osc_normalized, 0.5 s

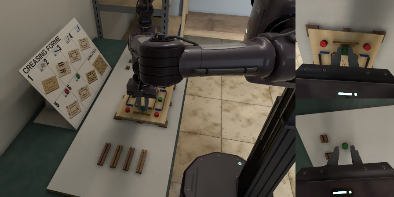R 561 -371 52, 0 0 -100, -100 0 0, 30. L 468 75 56, 0 0 -100, 100 0 0, 17. Base. Camera 295 738 733, 16 -72 -68, -98 -22 0

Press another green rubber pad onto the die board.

[0.000, 0.000, 0.000, 0.000, 0.000, 0.000, 0.46, 0.005, 0.006, -0.017, 0.000, 0.000, 0.000, 1.00, 0.000, 0.000, 0.000]
